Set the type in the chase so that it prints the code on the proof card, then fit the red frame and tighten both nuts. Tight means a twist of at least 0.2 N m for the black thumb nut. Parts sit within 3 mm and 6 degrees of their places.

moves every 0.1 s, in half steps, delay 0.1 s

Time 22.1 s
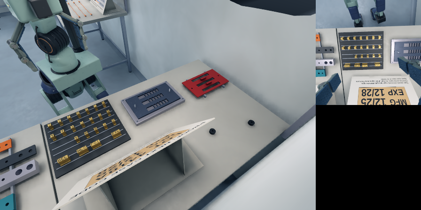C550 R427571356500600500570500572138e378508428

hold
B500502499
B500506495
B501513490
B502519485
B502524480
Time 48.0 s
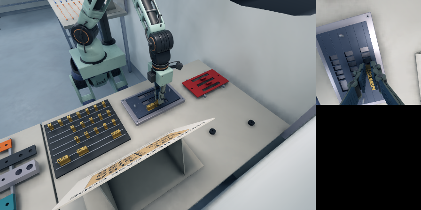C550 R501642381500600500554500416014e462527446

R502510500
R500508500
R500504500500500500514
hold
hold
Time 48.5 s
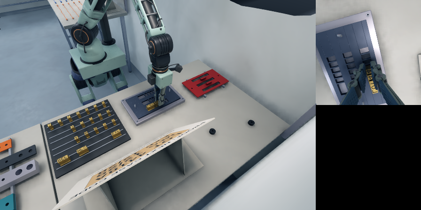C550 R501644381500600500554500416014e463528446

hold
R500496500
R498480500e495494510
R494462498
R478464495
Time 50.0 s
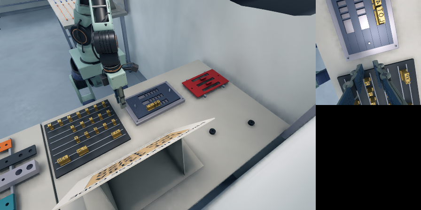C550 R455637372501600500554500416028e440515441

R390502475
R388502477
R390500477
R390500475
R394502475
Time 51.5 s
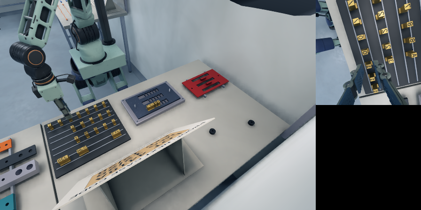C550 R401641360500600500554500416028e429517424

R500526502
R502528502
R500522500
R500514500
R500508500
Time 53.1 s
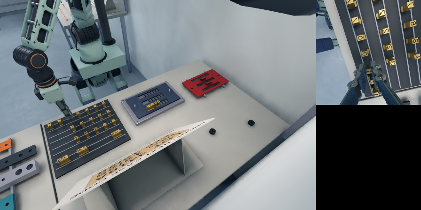C550 R401642361500600500554500416013e429517424

R553464511
R575476515
R591488520
R602496524500500500500
R608500525
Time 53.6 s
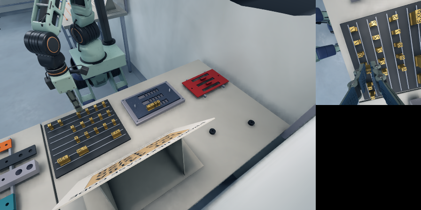C550 R414633363500600500554500416013e429513435

R610500525
R608500525
R608500525
R606500525
R606500523
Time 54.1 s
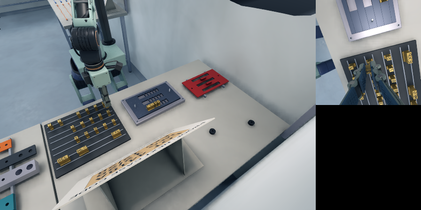C550 R446633371499600500554500416013e435514442

R608500525e543514515
R608500525e545516517
R606500525e545518515
R604500524e545520513
R604500524
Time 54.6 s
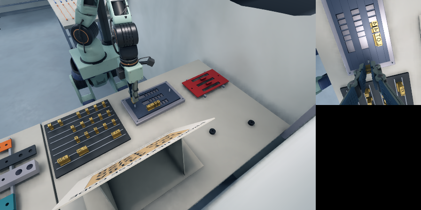C550 R475633377499600500554500416013e446518446

R598502522
R585502519
R571504516
R549508511
R528512506
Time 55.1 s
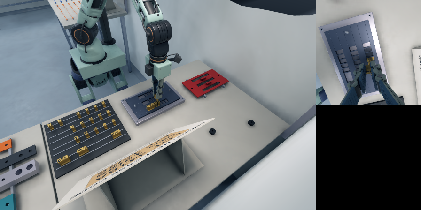C550 R500633382499600500554501416013e458524448

R514508503500500498500
hold
hold
hold
R500512500
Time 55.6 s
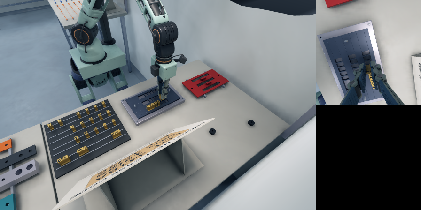C550 R504635383500600500554500416013e460526448

R500524502
R500528502
R498526502
R500522500
R500518500
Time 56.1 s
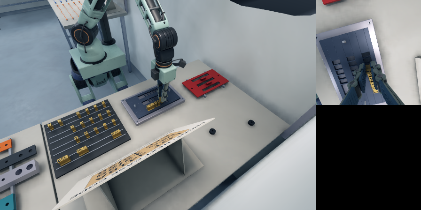C550 R504640384500600500554500416013e463527448

R500514500
R500510500
R500506500
R500504500500500500515
hold
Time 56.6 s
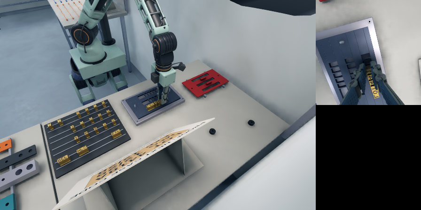C550 R504644384500600500554500416013e464529447

hold
hold
R500498500
R498482500
R496464498
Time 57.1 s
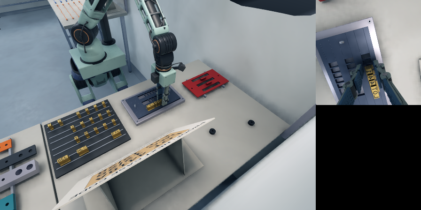C550 R504644384500600500554500416029e464529447

R483464491
R469474480
R444488467
R425496459e477486481
R415498451e477488477
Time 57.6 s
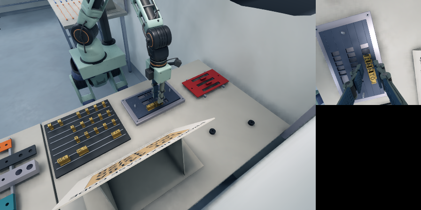C550 R497637380500600500554500416029e458525446

R411500449e476490473
R407502448
R407502448
R409502448
R409502448
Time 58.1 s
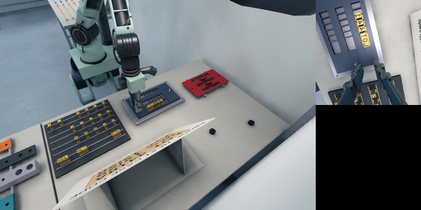C550 R473637366500600500554500416029e451522438

R407502448
R409500450
R413502451
R417502453
R429504460
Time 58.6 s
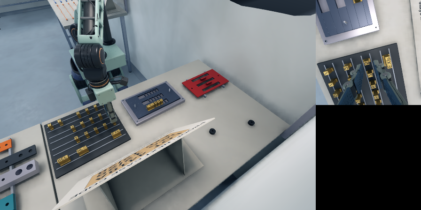C550 R448638353501600500554500416029e445522428

R442508468
R461514478e504512476
R477516487e509512483
R490510493e503506492
hold
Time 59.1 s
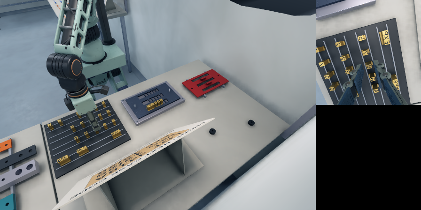C550 R434640345500600500554500416029e444525420

hold
R502500502500502500500
hold
R500500500
R500502500
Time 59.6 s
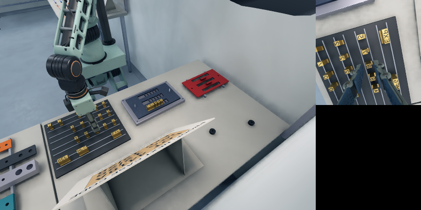C550 R434641345500600500553500415029e444525419

R502512500
R504524502
R504528502
R500524502
R500516500
